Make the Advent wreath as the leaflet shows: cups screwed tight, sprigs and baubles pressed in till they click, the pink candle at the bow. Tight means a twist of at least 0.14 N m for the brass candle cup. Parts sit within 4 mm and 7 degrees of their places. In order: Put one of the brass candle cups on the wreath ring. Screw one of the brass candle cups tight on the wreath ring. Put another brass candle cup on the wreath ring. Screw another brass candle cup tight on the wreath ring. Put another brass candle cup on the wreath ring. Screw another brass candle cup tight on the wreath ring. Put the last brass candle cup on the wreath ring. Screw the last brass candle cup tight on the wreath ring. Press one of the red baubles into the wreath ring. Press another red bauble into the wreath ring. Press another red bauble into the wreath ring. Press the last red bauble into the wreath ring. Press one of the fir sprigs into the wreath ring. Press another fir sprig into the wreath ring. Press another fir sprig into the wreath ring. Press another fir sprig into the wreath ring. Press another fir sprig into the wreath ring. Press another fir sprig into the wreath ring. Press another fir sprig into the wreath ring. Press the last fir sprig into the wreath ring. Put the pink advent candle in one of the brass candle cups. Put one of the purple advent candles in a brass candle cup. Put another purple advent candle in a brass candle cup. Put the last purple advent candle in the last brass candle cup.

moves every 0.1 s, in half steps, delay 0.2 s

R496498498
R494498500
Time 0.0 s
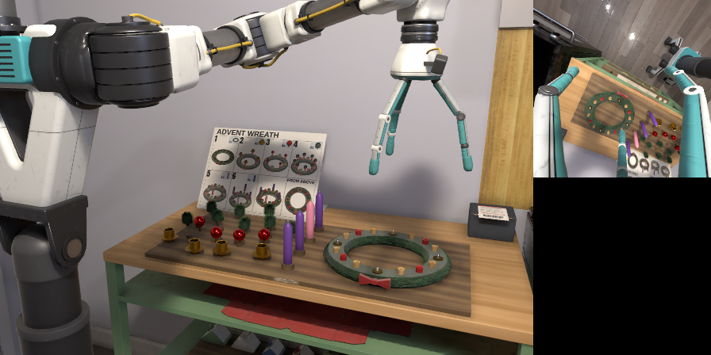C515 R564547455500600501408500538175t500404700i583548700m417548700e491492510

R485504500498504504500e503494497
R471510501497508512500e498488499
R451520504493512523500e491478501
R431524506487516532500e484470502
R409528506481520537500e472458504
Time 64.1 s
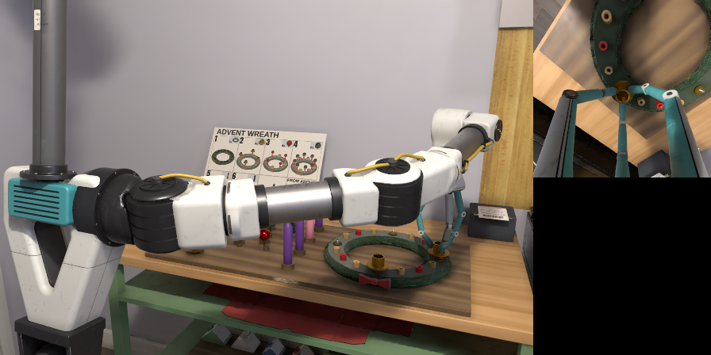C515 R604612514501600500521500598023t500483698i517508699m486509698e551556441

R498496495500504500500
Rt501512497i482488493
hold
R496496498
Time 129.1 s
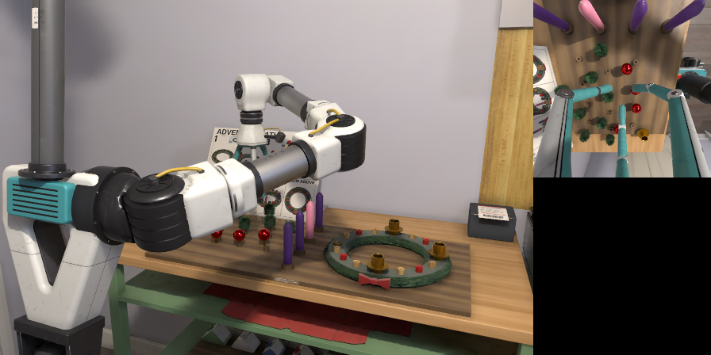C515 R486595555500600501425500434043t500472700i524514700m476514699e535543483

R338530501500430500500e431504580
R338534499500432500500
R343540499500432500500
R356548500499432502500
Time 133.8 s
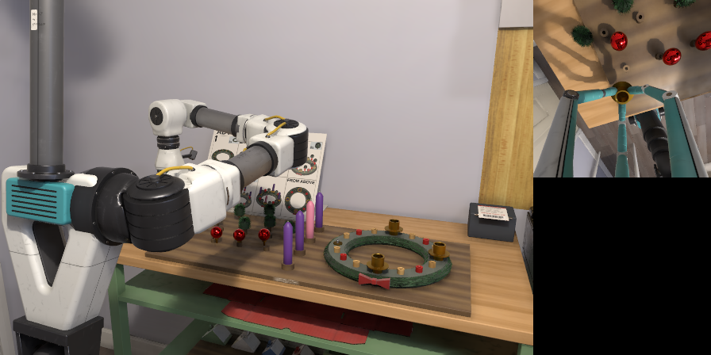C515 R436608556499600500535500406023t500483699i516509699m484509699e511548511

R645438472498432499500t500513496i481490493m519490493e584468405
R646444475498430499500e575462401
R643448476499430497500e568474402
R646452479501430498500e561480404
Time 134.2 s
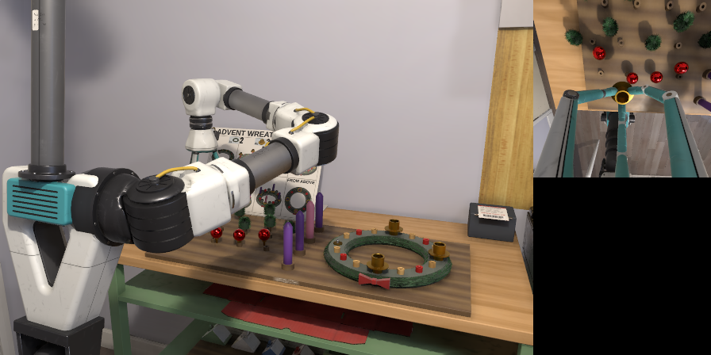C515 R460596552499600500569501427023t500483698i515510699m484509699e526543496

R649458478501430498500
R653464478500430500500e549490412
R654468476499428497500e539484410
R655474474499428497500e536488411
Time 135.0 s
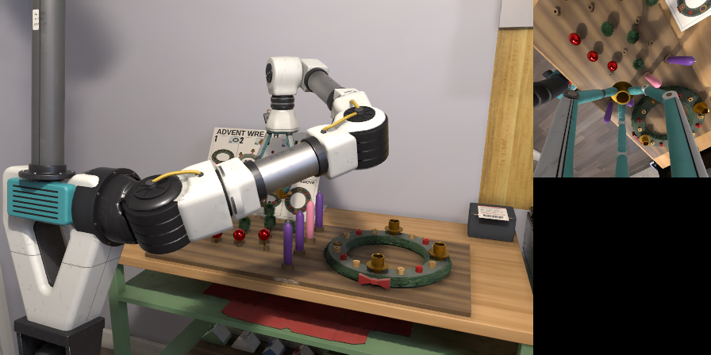C515 R513583543500600499600500503023t500483698i516510699m484509699e543537464

R621576478499432497500i480490493m519491493
R590598485499432497500
R558604489501436498500
R527588492501448498500
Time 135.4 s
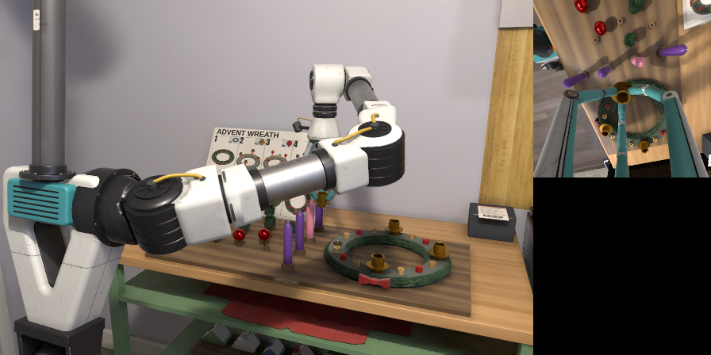C515 R538590539499600499591501542023t500483698i515510699m484509699e547543454

R509566493501464498500
R499538497501480498500
hold
hold
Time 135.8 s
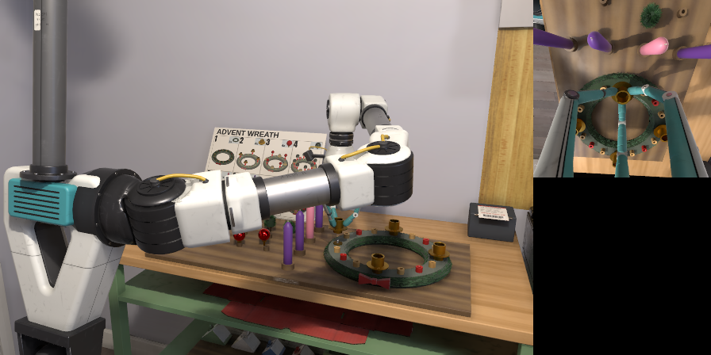C515 R546607537500600499572501569023t500484698i516510699m484509699e549550449

R496498498t500511496i480491492m520492492
hold
hold
R499496502
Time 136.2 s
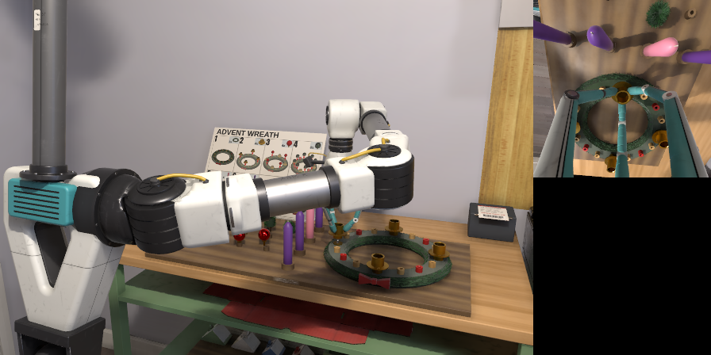C515 R546609537500600499570500572023t500484698i516510699m484509699e550551449

R503496503
R503500503
R499506502
R498510499
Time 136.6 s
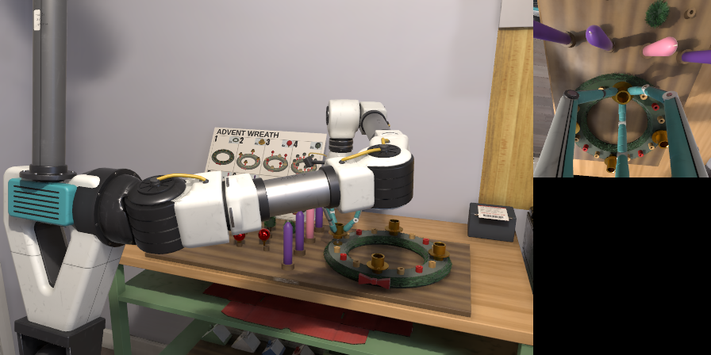C515 R546609537500600499570500572023t500484698i516510699m484510699e550551449

R498510499
R498508499
R498508499
R496508498
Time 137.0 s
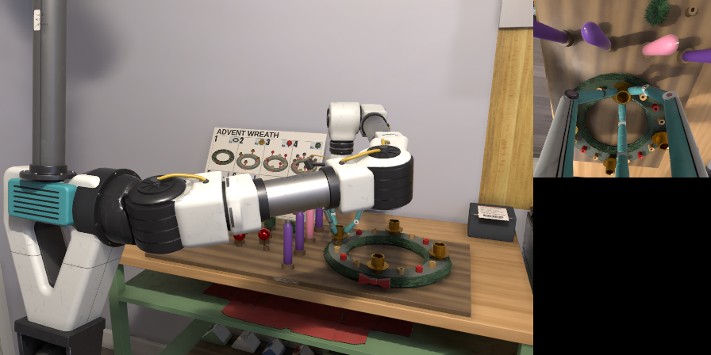C515 R546611538500600499570500572023t500484698i516510699m484510699e550552449

R499510497
hold
R498496499
hold
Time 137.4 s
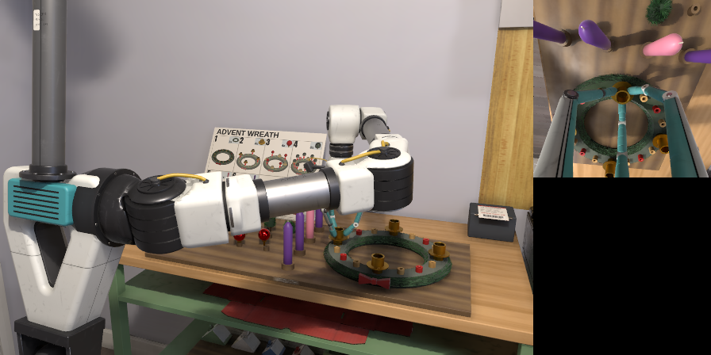C515 R546613538500600500570500572023t500483698i516509699m485509698e550553449

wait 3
Rt500511497i479492492m519492493
R498498499500504500500
R501498498500520500500
R501496498500544500500
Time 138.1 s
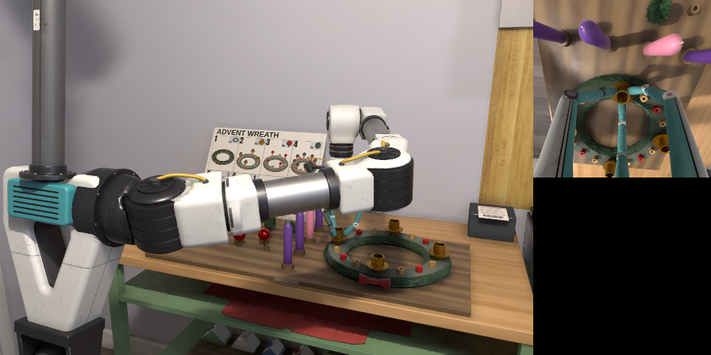C515 R546612538500600500570500572023t500483698i516509699m485509698e550553449

R499496497500582500500
R499496497500614500500
R499496497500636500500
R499496497500642500500e500498500
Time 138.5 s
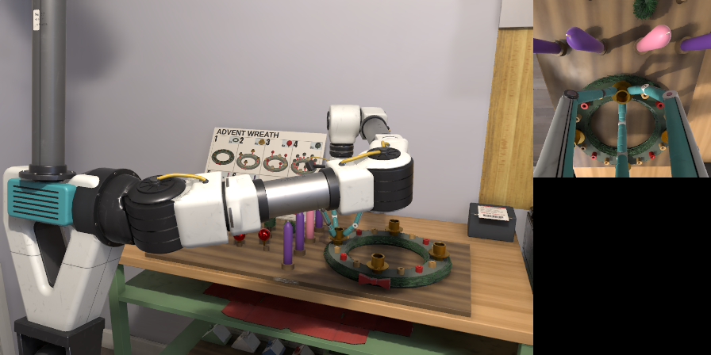C515 R546612538500600499584500554023t500483698i516509699m485509698e550553449

R499496497498644499500
R499496497498644499500
R499496497500644500500t500512497i478494492
R499496497501644498500e500498500
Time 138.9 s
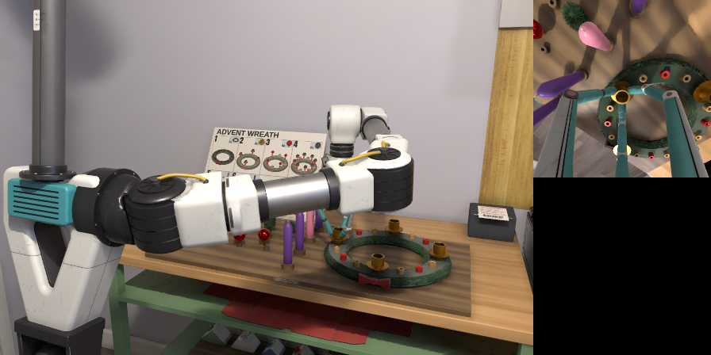C515 R546612538499600499597500477023t500482698i516509699m485509698e550553449

R500496496501646498500
R499496497498646499500
R499498497500644500500e499494502
R499498497500644500500
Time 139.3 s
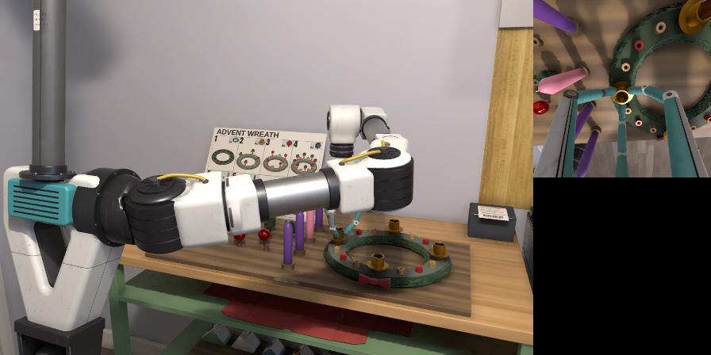C515 R546612537499600500547500412023t500482699i515509698m484509698e550552449

R500496496500644500500
R500496496500644500500
R500496496500644500500
R499496497498644499500e498494504
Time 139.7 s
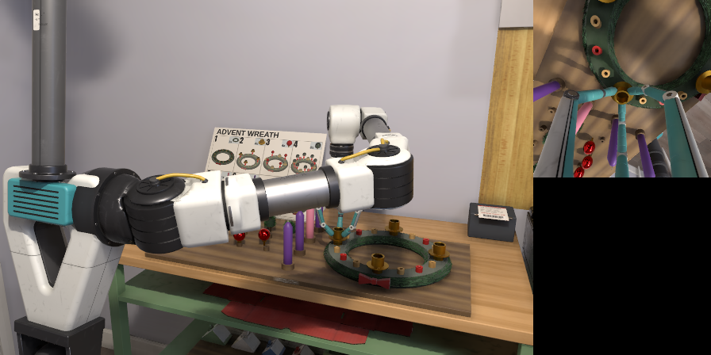C515 R546613537499600501464500407023t500483699i515510698m484509699e550552449

R497496497500646500500
R497496497500644500500
R497496497500644500500
R496494498500642500500i480490493m521493493
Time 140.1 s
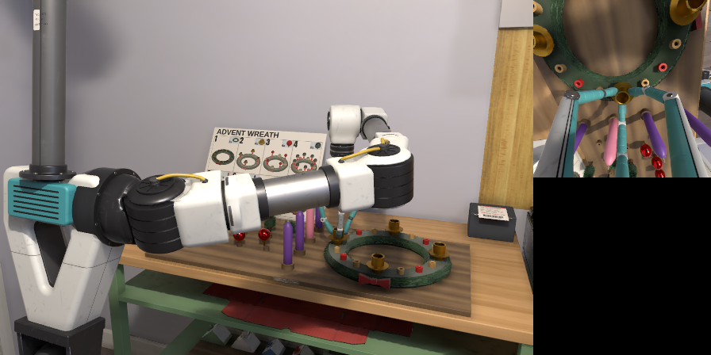C515 R546613537500600501406500466023t500484699i514511698m483510699e550551448

R498494499500644500500
R498496499500644500500e499496502
R498496499500644500500i478491492m521490492
R498496499500632500500
